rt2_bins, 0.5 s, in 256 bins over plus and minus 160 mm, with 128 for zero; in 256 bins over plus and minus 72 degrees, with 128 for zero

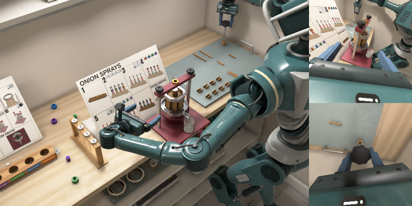R 636 -339 153, 0 0 -100, 92 38 0, 49. L 324 491 203, 24 -95 -21, -97 -25 0, 109. Base. Camera -402 1017 1057, 58 -46 -67, -64 -77 -3

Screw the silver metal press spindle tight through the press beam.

0 128 128 128 128 128 128 154 128 112 128 128 128 128 3 128 144 128
